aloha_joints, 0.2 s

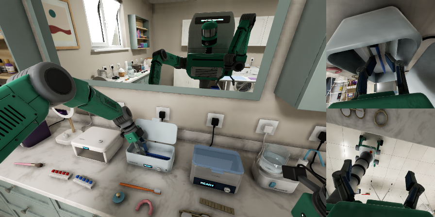R joints 170 -1 27 140 -7 -31 33, 284 -161 224, 0 0 -100, 0 -100 0, 116. L joints 110 18 15 67 10 -49 73, 628 272 50, 1 -47 -88, 100 2 0, 26. Torso joints 369. Base. Camera 131 27 546, 87 26 -42, 28 -96 0
[1.921, 0.320, 0.260, 1.163, 0.176, -0.856, 1.267, 0.22, 2.970, -0.021, 0.474, 2.440, -0.118, -0.542, 0.571, 1.00, 0.369, 0.000, 0.000, 0.000]

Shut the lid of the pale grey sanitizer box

[1.916, 0.321, 0.262, 1.162, 0.172, -0.856, 1.268, 0.22, 2.970, -0.021, 0.474, 2.439, -0.117, -0.543, 0.571, 1.00, 0.369, 0.000, 0.000, 0.000]
